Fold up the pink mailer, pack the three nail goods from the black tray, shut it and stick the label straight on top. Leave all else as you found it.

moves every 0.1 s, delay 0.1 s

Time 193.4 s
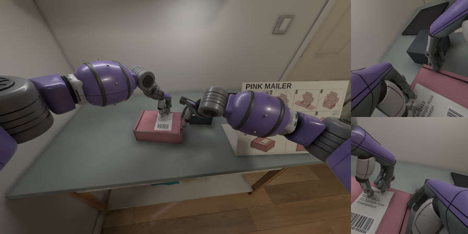C542 R510592348462593503515503599062t515507624i521585626m504585626r488585622e593554289 L490592360494599491443489419014t515468625i520438625m504439625r487438621e430530290 E491541

Rt499502501 L506506475
L499507470m500499500
Ri498502500 L497508469i501499501m500500499e481493492
Ri498502499 L496508469i501501500e481492491
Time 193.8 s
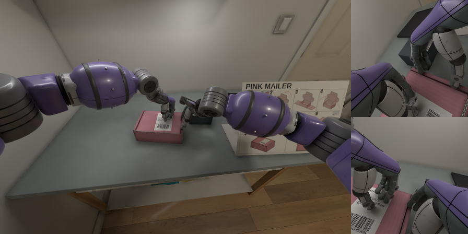C542 R510592348462593503515503599062t515508625i521585626m504585626r488585622e593554289 L491591351494599492442490419017t515468625i521433627m504438626r487438621e423527287 E491541

Rt499502500 L496509470i500503500
Rt499500500i499501500 L492509473i500505500
Rt500505500i500497501m500499500 L487508478i500505499
Rt500506500i500496501 L479508487i500505499
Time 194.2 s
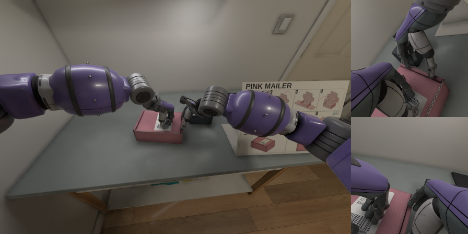C542 R510592348462592502515504599062t515508625i521585625m504585626r488585622e593554289 L489592340495600492442490419016t515468625i521435627m504438625r487438621e415525284 E491541

L475508497i500505498
L479506510
Rt499505500 L487505519
L495504525e513501508
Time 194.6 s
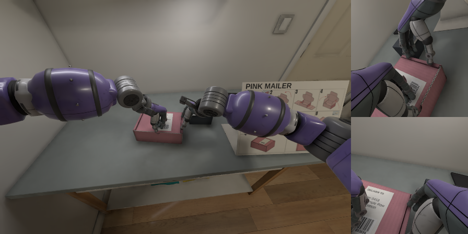C542 R510592348462593503515503599062t516508625i521585626m504584626r488585622e593554289 L482592340494599491442489419012t515468625i521442624m504440624r487438621e412527282 E491541

Rt499504500i500497500 L499503528i500496501
L501503531m500497502
L501503531i500494502m500496502
Rt499504500i499498500 L501503531i500493502
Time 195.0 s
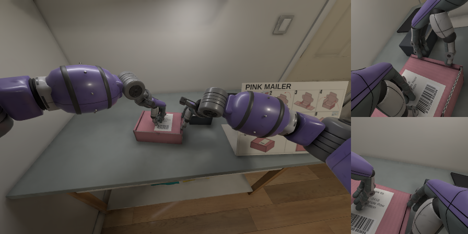C542 R510593348462593503515503599062t516507625i522584626m504584626r488585622e593554289 L482593352494599490442488419010t515468625i521443624m504442624r487438621e420529286 E491541

L501503529i500492503m500495503
Rt499503500i499499500 L501504519m500494503
Li500492503
Li500491502m499494502
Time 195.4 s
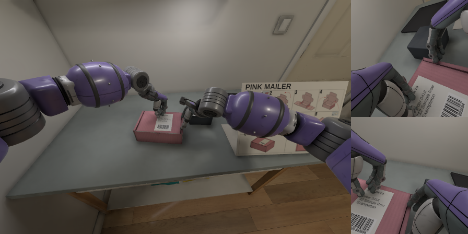C542 R510593348462593503515503599062t516507625i521585626m504584626r488585622e593555289 L483592361494599490442488419012t515468625i521442625m504440625r487438621e426531289 E491541

Rt499502500
R500507499m500501500 L498502501t500501500i500489502m499493502r500499500
R501491498500500499500t499501500i499500500m500502500r500501500 L497487500500499501500t500507500i500483502m500487502r500494500
R503474496501499497500t499498500i500502500m500504500r500503500e503485504 L495471498501497500500t500512500i500477500m500481501r500489500e492480496
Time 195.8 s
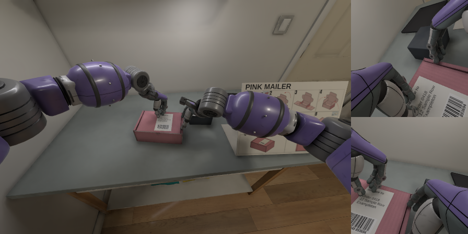C542 R510593347463593503515503599062t516508625i521585625m504584626r488585622e593554289 L482592361493599490442488419017t515468625i521436626m504436626r487437621e425530289 E491541

R508467488505497494500t500496500i500504500m500504500r500504500 L489468491503492499500t500516500m500483499r501485500
R514475479507495490500t500496500i500504500m500503500 L481477482504487499500t500518499i500488498m500487498r501484500
R517482476508494488500 L477485478505485499500t500518500i500491500m500489499r500483500
R519484475509494487500 L477488478505485498500i500494500
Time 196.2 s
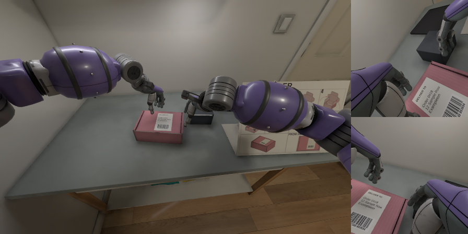C542 R516580340474596509509493599069t515505625i521589626m504589626r488589622e598547287 L475579355496600495456494410060t515489625i521414625m504415625r488417621e414520282 E491541

R519485474509494487500 L477489478504484498500
R520485474509494487500 L476489478504483498500
R520485474509494487500 L476489478505484498500
R518486475509494487500e513487489 L476489478505484499500e478492476
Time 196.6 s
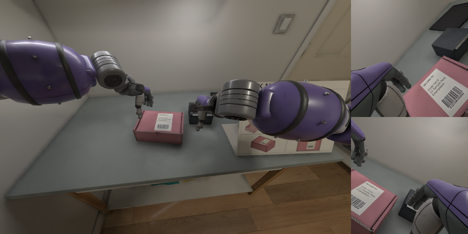C542 R524574331489597520499480598069t515505625i521589626m504589626r488589622e604543282 L467575347499600501476501403071t515496625i521411625m504410625r487411621e402517273 E491541

R511492484505496491500 L476488478505484499500e481490478
R504498495501499497500 L479490480504485499500e482496480
L487494488502490499500e489500488
L495498496e498499497
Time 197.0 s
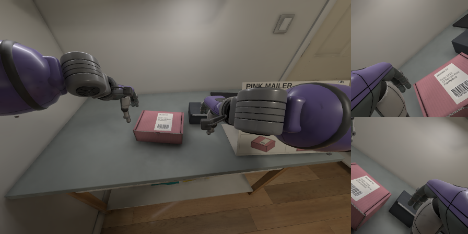C542 R528571325498597526492474596069t515505625i521589626m504589626r488589622e606540281 L457570338500600509498509400071t515496625i521411625m504410625r487411621e395515265 E491541

hold
hold
L501501500
hold
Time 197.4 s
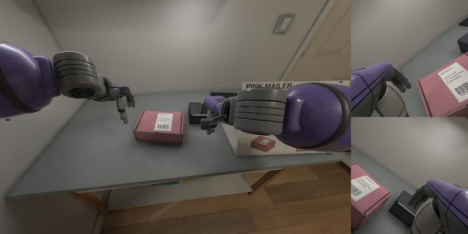C542 R528571325498597526492474596069t515505625i521589626m504589626r488589622e606540281 L456570338500600509499509400071t515496625i521411625m504410625r487411621e395514265 E491541

hold
hold
hold
hold
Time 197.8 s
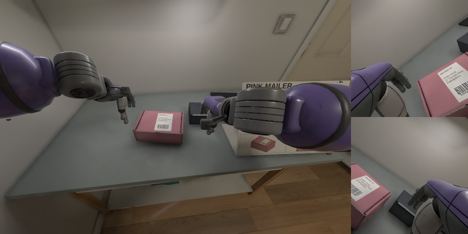C542 R528571325498597526492474596069t515505625i521589626m504589626r488589622e606540281 L457570338500600509499509400071t515496625i521411625m504410625r487411621e395514265 E491541

hold
hold
hold
hold
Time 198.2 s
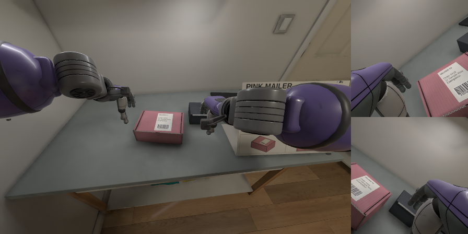C542 R528571325498597526492474596069t515505625i521589626m504589626r488589622e606540281 L457570338500600509499509400071t515496625i521411625m504410625r487411621e395514265 E491541

done
